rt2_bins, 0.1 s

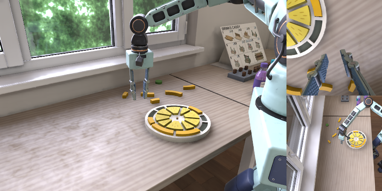R 491 -285 86, 2 -3 -100, 81 59 0, 34. Base. Camera 192 500 466, 31 -85 -42, -94 -34 0

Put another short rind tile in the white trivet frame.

0 139 117 128 127 127 114 191 128 128 128
